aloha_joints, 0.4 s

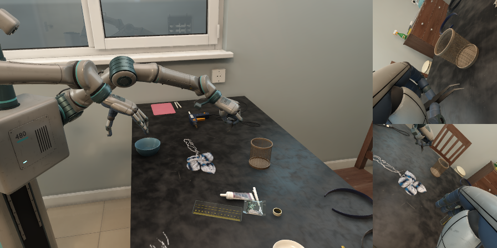R joints 152 16 66 108 -46 -58 64, 416 120 223, 0 0 -100, 82 58 0, 93, tips 15 -10 122, 21 103 119, 4 105 123, -13 105 119, -28 101 98. L joints 126 8 -47 68 -105 50 67, 668 528 105, 22 26 -94, -96 21 -17, 0, tips 18 -38 103, 19 -56 103, 7 -32 71, -8 -28 65, -17 -31 57. Torso joints 618. Camera 890 -504 596, -36 83 -42, 92 39 -2
[2.191, 0.143, -0.829, 1.192, -1.834, 0.872, 1.167, 0.00, 0.018, -0.038, 0.103, 0.019, -0.056, 0.103, 0.007, -0.032, 0.071, -0.008, -0.028, 0.065, -0.017, -0.031, 0.057, 2.647, 0.287, 1.158, 1.879, -0.795, -1.006, 1.122, 1.00, 0.015, -0.010, 0.122, 0.021, 0.103, 0.119, 0.004, 0.105, 0.123, -0.013, 0.105, 0.119, -0.028, 0.101, 0.098, 0.618]

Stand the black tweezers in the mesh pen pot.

[2.303, 0.119, -0.714, 1.282, -1.667, 0.719, 0.783, 0.00, 0.018, -0.044, 0.101, 0.020, -0.050, 0.100, 0.007, -0.032, 0.071, -0.008, -0.028, 0.065, -0.016, -0.031, 0.057, 2.647, 0.286, 1.157, 1.881, -0.798, -1.003, 1.123, 1.00, 0.015, -0.010, 0.122, 0.021, 0.103, 0.119, 0.004, 0.105, 0.123, -0.013, 0.105, 0.119, -0.028, 0.101, 0.098, 0.618]
